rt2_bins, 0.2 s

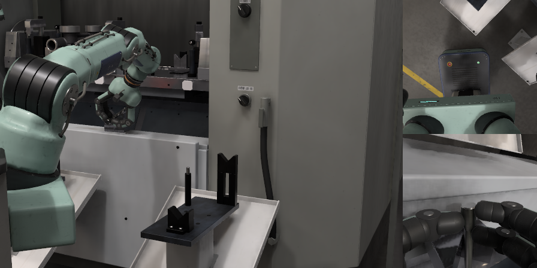R 845 -512 171, 50 33 -80, 47 66 58, 8, tips 0 -18 159, 15 14 160, -15 13 160. L 444 -73 538, 0 0 -100, 0 -100 0, 152, tips 0 92 177, 15 -91 178, -15 -91 178. Camera -1143 -122 556, 92 -34 -21, -34 -94 1

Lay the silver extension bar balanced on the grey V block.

0 128 128 128 128 128 128 255 128 128 128 128 128 128 128 128 128 128 128 128 128 128 128 0 128 128 128 128 128 128 128 128 128
